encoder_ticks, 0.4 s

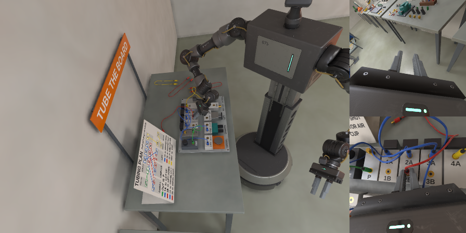R joints 38 51 -91 117 -16 -85 130, 423 -337 926, 56 -33 -76, -50 -86 0, 12. L joints -25 34 10 129 0 -49 -1, 449 466 1087, 86 24 -45, -8 -81 -59, 28. Torso joints 943. Base. Camera 978 402 2083, -31 -56 -77, -74 65 -18
2485,2627,1013,3375,1865,1086,3529,12,1766,2435,2163,3521,2046,1487,2037,28,943,0,0,2048

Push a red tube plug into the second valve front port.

2476,2631,1024,3376,1865,1094,3519,36,1766,2435,2164,3521,2046,1488,2037,28,944,0,0,2048
